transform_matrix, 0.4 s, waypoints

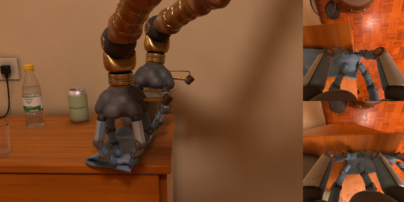R 562 -287 48, 12 15 -98, 70 69 20, 35, tips 0 -27 179, 27 0 179, 0 27 179, -26 0 179. L 601 -82 28, -1 0 -100, -65 76 1, 50, tips 0 34 179, 35 0 178, 0 -35 179, -35 0 179. Camera 456 726 369, 9 -97 -24, -100 -9 -3
right matrix: -0.704 0.700 0.124 0.562 0.710 0.687 0.153 -0.287 0.022 0.196 -0.980 0.048; gripper: 0.035; thumb: 0.000 -0.027 0.179; index: 0.027 0.000 0.179; middle: 0.000 0.027 0.179; ring: -0.026 0.000 0.179
left matrix: -0.761 -0.649 -0.006 0.601 -0.649 0.761 0.002 -0.082 0.004 0.005 -1.000 0.028; gripper: 0.050; thumb: 0.000 0.034 0.179; index: 0.035 0.000 0.178; middle: 0.000 -0.035 0.179; ring: -0.035 0.000 0.179

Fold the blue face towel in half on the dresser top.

right matrix: -0.703 0.700 0.123 0.560 0.710 0.686 0.158 -0.287 0.026 0.198 -0.980 0.066; gripper: 0.034; thumb: 0.000 -0.028 0.179; index: 0.028 0.000 0.179; middle: 0.000 0.028 0.179; ring: -0.027 0.000 0.179
left matrix: -0.761 -0.648 -0.004 0.601 -0.648 0.761 -0.001 -0.082 0.004 0.002 -1.000 0.028; index: 0.034 0.000 0.178; middle: 0.000 -0.035 0.178
